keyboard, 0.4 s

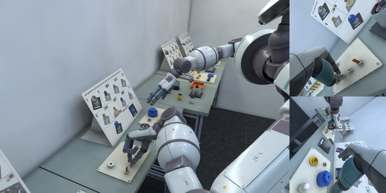R 90 565 1130, -42 90 9, -56 -17 -81, 119, tips 21 -14 152, 30 130 154, 6 130 154. L -40 641 702, -28 89 -37, 94 18 -29, 0, tips 21 -48 153, 25 -67 155, 9 -54 90. Camera 684, 1 44 90, 100 -2 0

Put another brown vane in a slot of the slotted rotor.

L> r15 w1 middle 0 0 -4
